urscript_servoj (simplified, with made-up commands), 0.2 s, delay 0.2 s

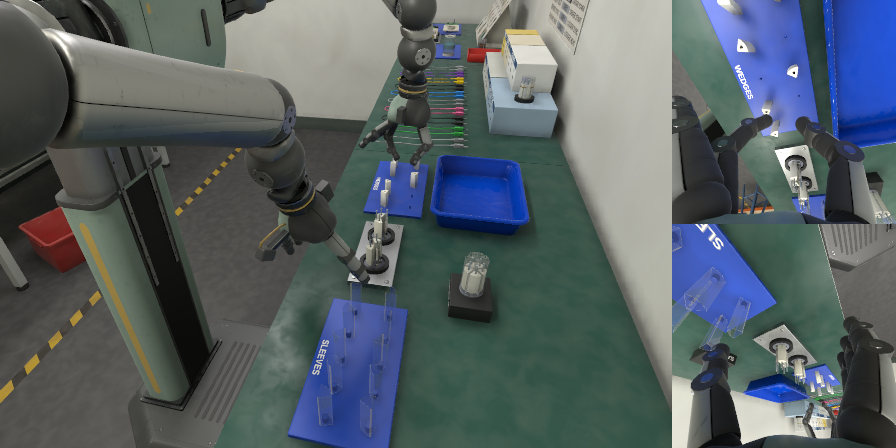R joints 108 52 -125 137 -46 -13 15, 398 -132 104, 17 33 -93, -89 46 0, 126, tips 0 -75 145, 23 74 147, 0 74 147, -23 74 147. L joints 106 44 -117 110 -74 7 -46, 487 243 114, -4 2 -100, 94 -34 -4, 26, tips 0 23 145, 23 -101 131, 0 -21 147, -23 -102 129. Torso joints 732. Base. Camera 560 -671 568, -21 79 -58, 97 24 -3
right: servoj([1.8875, 0.9028, -2.1823, 2.3956, -0.8092, -0.2321, 0.2540])
right: rq_move(0)
right: set_thumb([0.000, -0.075, 0.145])
right: set_index([0.023, 0.074, 0.147])
right: set_middle([0.000, 0.074, 0.147])
right: set_ring([-0.023, 0.074, 0.147])
left: servoj([1.8576, 0.7624, -2.0362, 1.9185, -1.2854, 0.1266, -0.7949])
left: rq_move(202)
left: set_thumb([0.000, 0.023, 0.145])
left: set_index([0.023, -0.101, 0.131])
left: set_middle([0.000, -0.021, 0.147])
left: set_ring([-0.023, -0.102, 0.129])
set_torso([0.732])
set_base([0.000, 0.000, 0.0000])

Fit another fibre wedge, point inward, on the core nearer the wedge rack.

right: servoj([1.8886, 0.9029, -2.1817, 2.3964, -0.8102, -0.2313, 0.2551])
left: servoj([1.8534, 0.8410, -2.0355, 1.8867, -1.3010, 0.1297, -0.6204])
left: set_index([0.023, -0.103, 0.128])
left: set_ring([-0.023, -0.102, 0.130])
set_base([0.000, 0.000, -0.0005])
